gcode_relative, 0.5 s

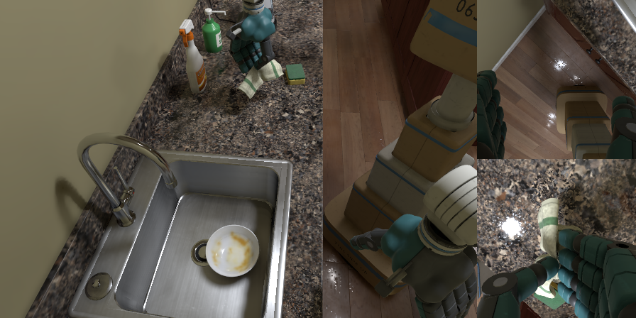R 431 -488 1042, 0 -1 -100, 17 -98 1, 0, tips 0 -10 176, 43 14 182, 14 14 182, -14 14 182, -43 13 182. L 652 242 1037, 0 0 -100, 0 -100 0, 156, tips 0 97 180, 43 -93 183, 14 -93 183, -14 -93 183, -43 -93 183. Camera 974 258 1650, -32 -56 -77, -81 58 -8

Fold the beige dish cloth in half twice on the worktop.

T1 G91 G1 X0.1 Y0.1 Z6.1
